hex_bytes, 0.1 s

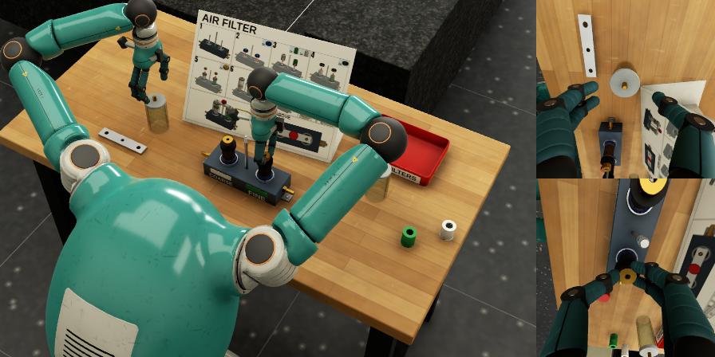R -8 1372 1213, 0 100 0, 26 0 97, 13, tips 0 -15 144, 12 14 146, -12 16 146. L -290 1349 1427, 0 100 0, 50 0 87, 74, tips 0 46 145, 12 -45 146, -12 -45 146. Base. Camera 2337, 0 77 64, 100 0 0

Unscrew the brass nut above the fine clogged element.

7F97FB8007FE80152AFFF80073287380089A84D80089984D800800800800800800686800800800800800800800800800800800800
